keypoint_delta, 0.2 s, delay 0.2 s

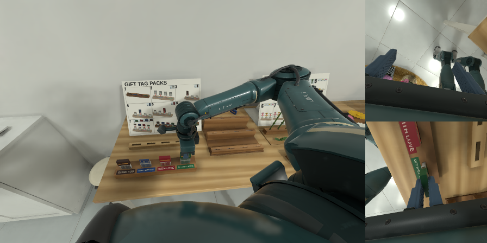R 12 434 282, 0 100 0, -10 0 100, 11. L -485 323 23, 0 100 0, 88 0 47, 110. Base. Head -28 42. Camera 536, 0 67 74, 100 0 0

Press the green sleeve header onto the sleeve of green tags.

R500502500499500511501500489 B500500500
